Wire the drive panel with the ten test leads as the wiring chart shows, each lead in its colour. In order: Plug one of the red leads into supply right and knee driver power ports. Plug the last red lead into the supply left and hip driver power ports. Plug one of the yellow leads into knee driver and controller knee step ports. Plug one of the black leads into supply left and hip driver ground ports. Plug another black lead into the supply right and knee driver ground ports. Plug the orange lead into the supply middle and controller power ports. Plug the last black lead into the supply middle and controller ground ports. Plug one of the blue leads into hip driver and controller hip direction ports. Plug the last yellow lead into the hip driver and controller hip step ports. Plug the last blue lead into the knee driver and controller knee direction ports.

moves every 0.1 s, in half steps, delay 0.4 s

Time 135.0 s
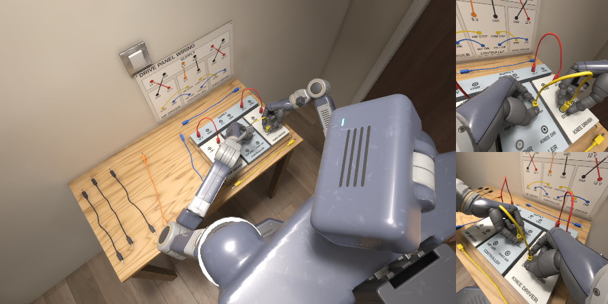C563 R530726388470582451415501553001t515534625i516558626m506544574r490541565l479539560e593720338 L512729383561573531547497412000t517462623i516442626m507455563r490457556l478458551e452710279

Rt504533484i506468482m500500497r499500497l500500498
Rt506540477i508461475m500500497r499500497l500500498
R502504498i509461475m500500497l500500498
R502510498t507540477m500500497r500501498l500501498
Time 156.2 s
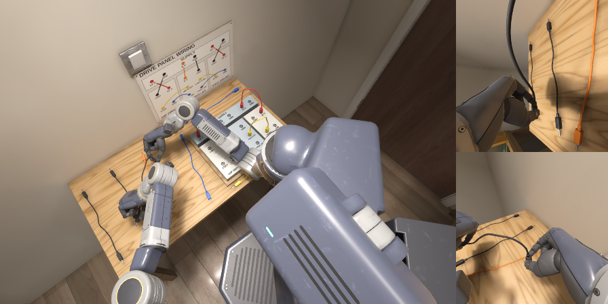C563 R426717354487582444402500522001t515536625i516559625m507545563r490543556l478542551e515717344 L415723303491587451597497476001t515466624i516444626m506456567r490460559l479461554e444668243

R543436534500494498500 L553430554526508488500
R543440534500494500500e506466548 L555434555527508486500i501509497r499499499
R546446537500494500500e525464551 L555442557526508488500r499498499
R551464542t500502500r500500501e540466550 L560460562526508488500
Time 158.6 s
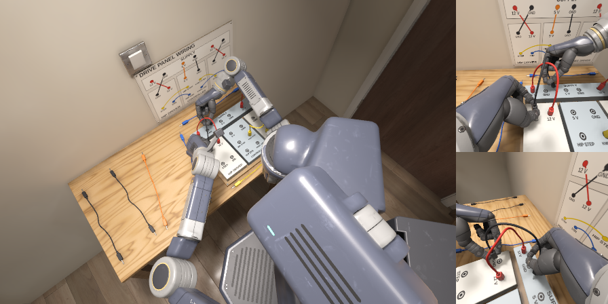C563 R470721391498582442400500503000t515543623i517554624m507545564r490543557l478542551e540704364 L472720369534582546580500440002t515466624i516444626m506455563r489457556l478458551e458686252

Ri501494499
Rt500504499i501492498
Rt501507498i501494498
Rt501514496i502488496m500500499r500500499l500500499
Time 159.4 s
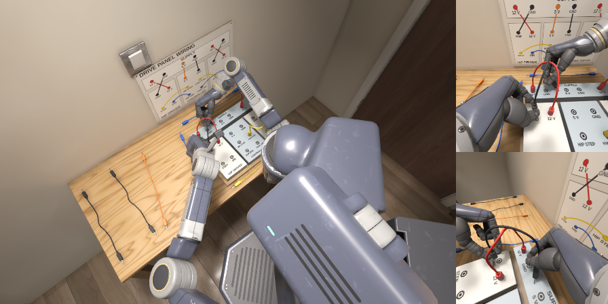C563 R470721391499582442400500503000t515543625i516554626m506544574r490541566l479539560e540704364 L472721368534582546580500440002t515466624i516443626m506455563r489457556l478459551e458686252

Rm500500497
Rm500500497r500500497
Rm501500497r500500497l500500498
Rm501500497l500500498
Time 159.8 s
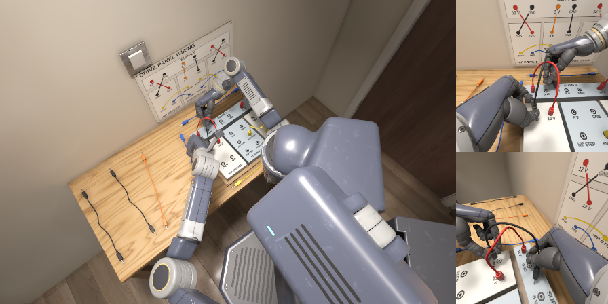C563 R470721391499582442400500503000t514545625i517554626m506544571r490541562l479539557e540704364 L472721368534582546580500440002t515466624i516443626m506455563r489457556l478459551e458686252

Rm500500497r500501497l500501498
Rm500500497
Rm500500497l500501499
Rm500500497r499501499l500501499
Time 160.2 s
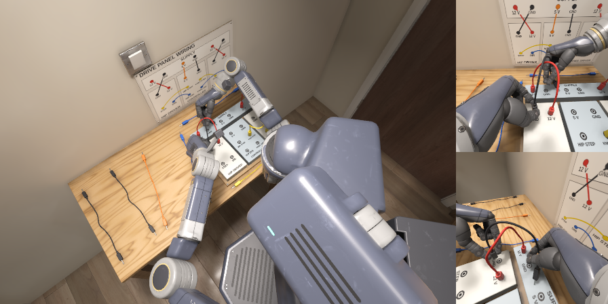C563 R470721391499582442400500503000t513545625i516554626m506545568r490540559l479539554e540704364 L472721368534582546580500440002t515466624i516443626m506455563r489457556l478459551e458686252

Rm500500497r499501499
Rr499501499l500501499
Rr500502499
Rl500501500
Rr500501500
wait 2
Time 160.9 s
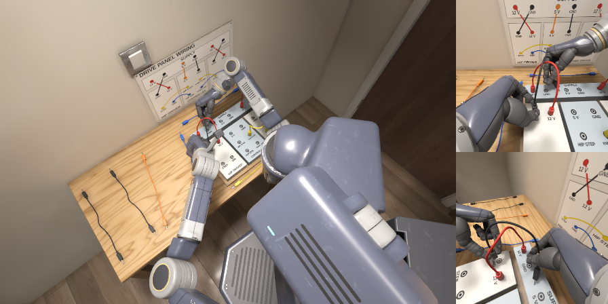C563 R470721391499582442400500503000t513545625i516554626m506545564r490542556l478541551e540704364 L472721368534582546580500440002t515466624i516443626m506455563r489457556l478459551e458686252

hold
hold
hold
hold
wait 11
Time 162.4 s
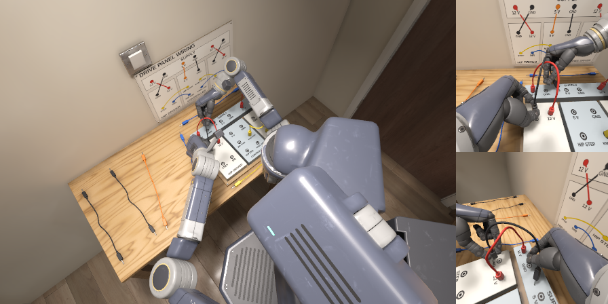C563 R470721391499582442400500503000t513545625i516554626m506545564r490543556l478542551e540704364 L472721368534582546580500440002t515466624i516443626m506455563r489457556l478459551e458686252

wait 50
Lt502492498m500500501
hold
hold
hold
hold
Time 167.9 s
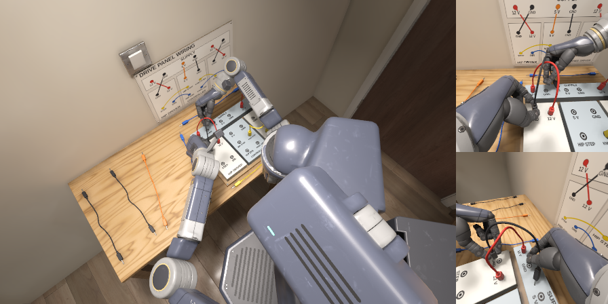C563 R470721391499582442400500503000t513545625i516554626m506545564r490543556l478542551e540704364 L472721368534582546580500440002t515466624i516443626m506455563r489457556l478459551e458686252

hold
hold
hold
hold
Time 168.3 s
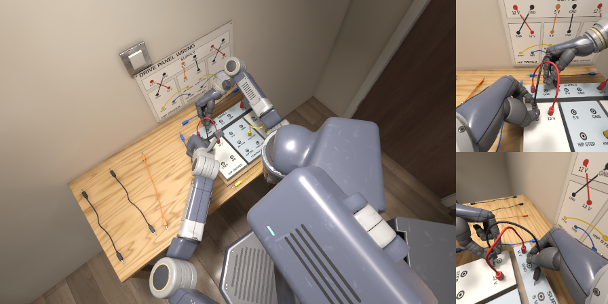C563 R470721391499582442400500503000t513545625i516554626m506545564r490543556l478542551e540704364 L472721368534582546580500440002t516466624i516443626m506455564r489457556l478459551e458686252

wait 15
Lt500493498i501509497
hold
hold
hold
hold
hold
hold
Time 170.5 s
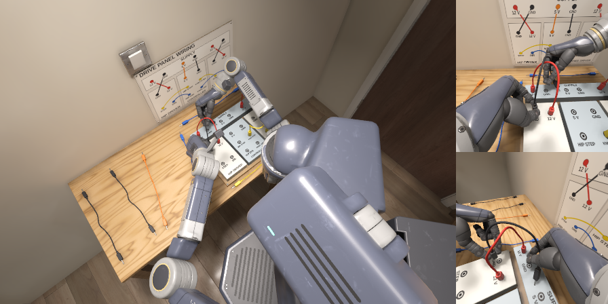C563 R470721391499582442400500503000t513545625i516554626m506545564r490543556l478542551e540704364 L472721368534582546580500440002t515466624i516444626m506455564r489457556l478459551e458686252

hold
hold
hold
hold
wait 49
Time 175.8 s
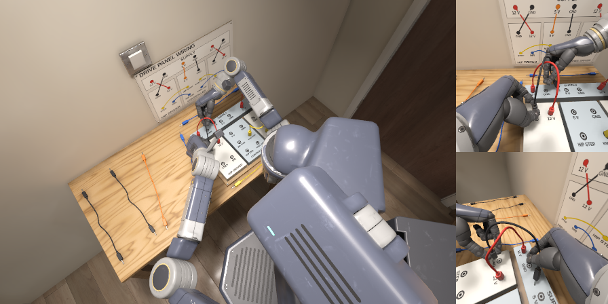C563 R470721391499582442400500503000t513545625i516554626m506545564r490543556l478542551e540704364 L472721368534582546580500440002t515466624i516444626m506455564r489457556l478459551e458686252

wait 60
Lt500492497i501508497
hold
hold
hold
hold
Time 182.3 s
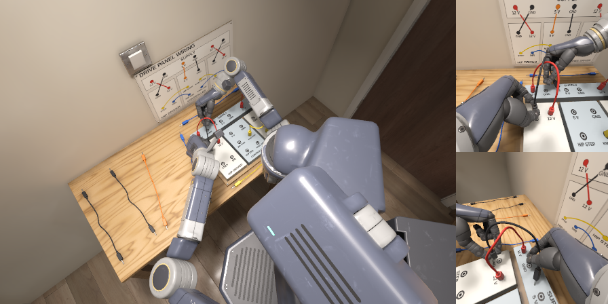C563 R470721391499582442400500503000t513545625i516554626m506545564r490543556l478542551e540704364 L472721368534582546580500440002t515466624i516444626m506455564r489457556l478459551e458686252

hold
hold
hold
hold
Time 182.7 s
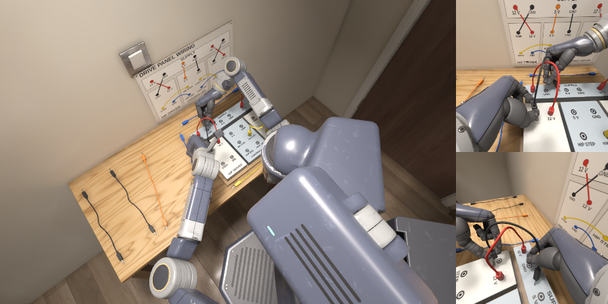C563 R470721391499582442400500503000t513545625i516554626m506545564r490543556l478542551e540704364 L472721368534582546580500440002t515466624i516444626m506455564r489457556l478459551e458686252

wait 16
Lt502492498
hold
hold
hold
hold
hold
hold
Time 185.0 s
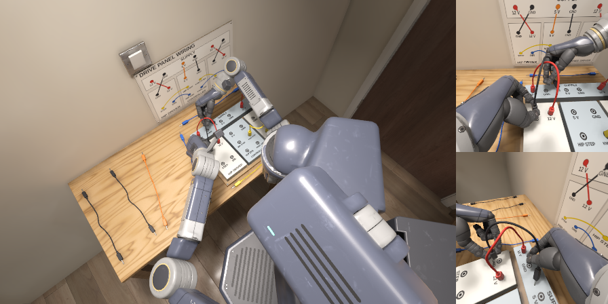C563 R470721391499582442400500503000t513545625i516554626m506545564r490543556l478542551e540704364 L472721368534582546580500440002t515466624i516444626m506455564r489457556l478459551e458686252

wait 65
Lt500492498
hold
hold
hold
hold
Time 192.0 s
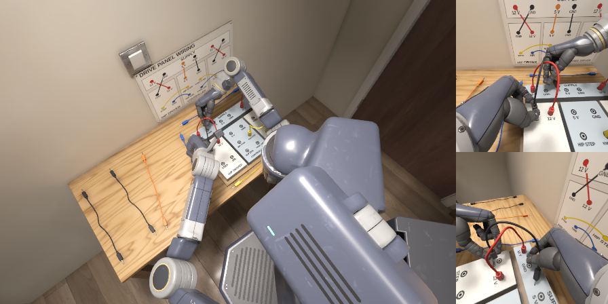C563 R470721391499582442400500503000t513545625i516554626m506545564r490543556l478542551e540704364 L472721368534582546580500440002t515466624i516444626m506455564r489457556l478459551e458686252

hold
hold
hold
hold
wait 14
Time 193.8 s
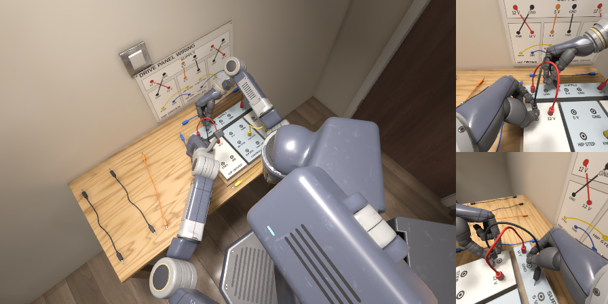C563 R470721391499582442400500503000t513545625i516554626m506545564r490543556l478542551e540704364 L472721368534582546580500440002t515466624i516444626m506455564r489457556l478459551e458686252

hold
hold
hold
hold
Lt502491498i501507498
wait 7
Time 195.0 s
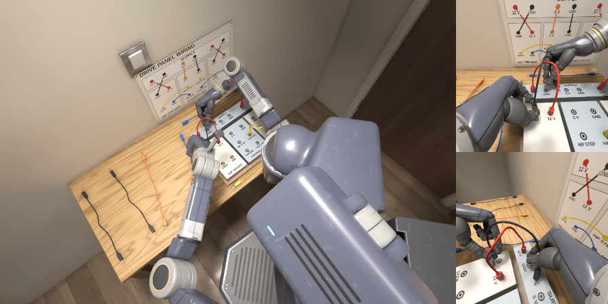C563 R470721391499582442400500503000t513545625i516554626m506545564r490543556l478542551e540704364 L472721368534582546580500440001t516465624i516443626m506455564r489457556l478459551e458686252

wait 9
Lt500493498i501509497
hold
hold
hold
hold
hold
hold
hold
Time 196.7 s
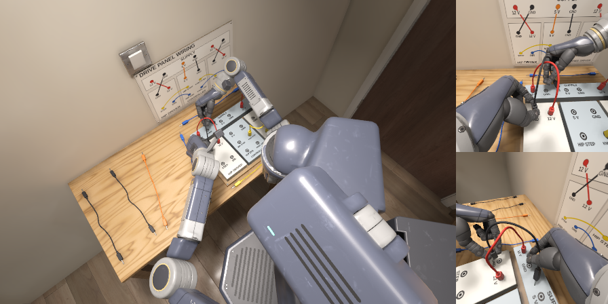C563 R470721391499582442400500503000t513545625i516554626m506545564r490543556l478542551e540704364 L472721368534582546580500440002t515465624i516443626m506455564r489457556l478459551e458686252

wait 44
Rt503518493i503482493
Rt502505498i501493497m500500502r500498503l500499501 Lt501492497
Rt502489499i499507499m500498507r500498507l501498505
Rt502487499i498514499m500498509r500498506l501498508
Rt501484499m500499504
Rt500488500i499509500m500500502r500500502l500499504
Rm500500502r500500502
Rm500500502r500500502
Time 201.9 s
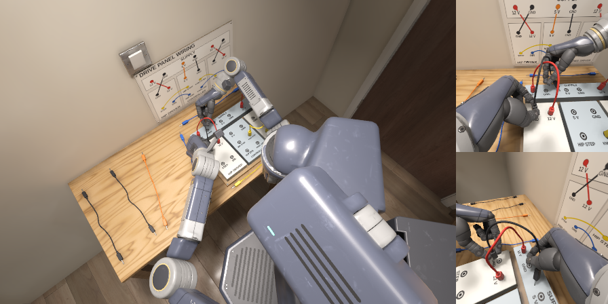C563 R470721391499582442400500503000t514544625i516554626m506545565r490542557l478541552e540704364 L472721368534582546580500440002t515465624i516443626m506455564r489457556l478459551e458686252

Rm500500502r500500502
hold
R502498500501504494500m500500501
R502498502502510486500r500499501
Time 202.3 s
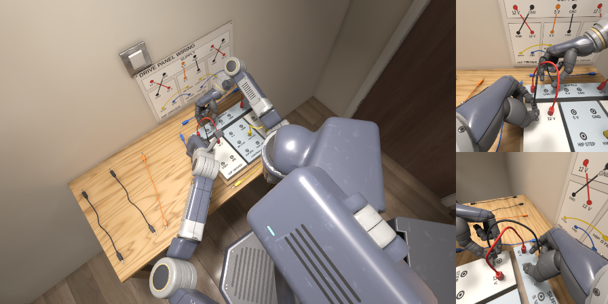C563 R470721391499582442400500503013t515527624i515567625m506543572r490541564l478539559e540704364 L472721368534582546580500440002t515465624i516443626m506455564r489457556l478459551e458686252

R503496505505514481500
R505496509506516477500
R504496511507518473500
R503498509507518473500
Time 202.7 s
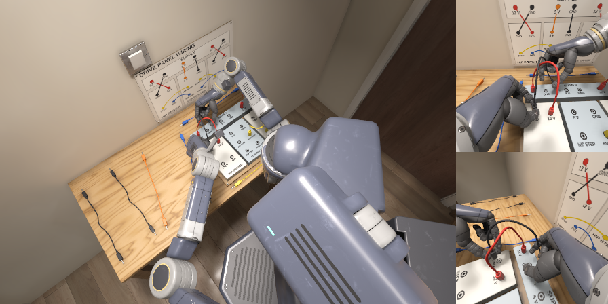C563 R470721391499582442400501503014t515526624i515567625m506543573r490541565l478539559e540704364 L472721368534582546580500440002t515465624i516443626m506455564r489457556l478459551e458686252

R503498509507518473500
R503496509507518471500
R503496509507518473500
R503498509507518473500
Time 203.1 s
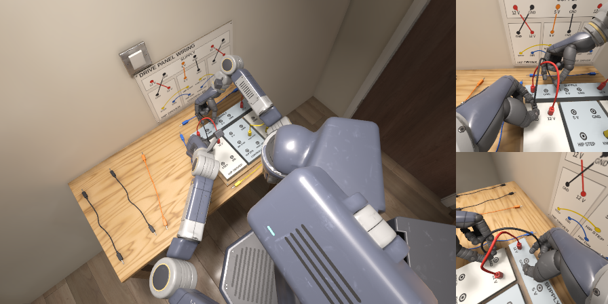C563 R471720394507584446403519516014t515526624i515567625m506543574r490540566l478539559e540702366 L472721368534582546580500440002t515465624i516443626m506455564r489457556l478459551e458686252

R504498511507518473500
R504496511507518473500e490474523
R503498509507516475500e490476521
R501498504503512482500
